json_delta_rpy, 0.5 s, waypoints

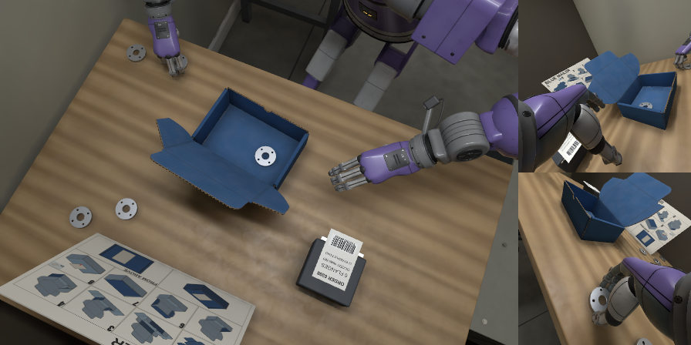R 380 -354 815, 1 1 -100, 71 71 1, 46, tips 15 13 124, 24 74 125, 6 75 125, -10 40 59. L 397 201 965, 12 -29 -95, -84 49 -25, 89, tips 15 5 124, 21 -99 125, 4 -99 125, -13 -99 122. Base. Camera 724 206 1792, -23 -19 -96, -61 79 -1

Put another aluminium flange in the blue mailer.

{"right": {"position": {"x": 10.0, "y": 19.9, "z": 75.9}, "rotation": {"roll": 0.0, "pitch": -0.2, "yaw": -3.7}, "grip": 0.33, "thumb": {"thumb_x": 1.7, "thumb_y": 21.5, "thumb_z": -3.8}, "index": {"index_x": -1.4, "index_y": -10.5, "index_z": -1.8}, "middle": {"middle_x": 1.0, "middle_y": -10.0, "middle_z": -2.0}, "ring": {"ring_x": 0.0, "ring_y": 1.8, "ring_z": -3.3}}, "left": {"position": {"x": 0.1, "y": 0.0, "z": 0.0}, "thumb": {"thumb_x": 0.0, "thumb_y": 0.2, "thumb_z": 0.0}, "index": {"index_x": -0.1, "index_y": 0.7, "index_z": -0.5}, "middle": {"middle_x": 0.0, "middle_y": 0.4, "middle_z": -0.2}, "ring": {"ring_x": 0.0, "ring_y": -0.2, "ring_z": 0.0}}}
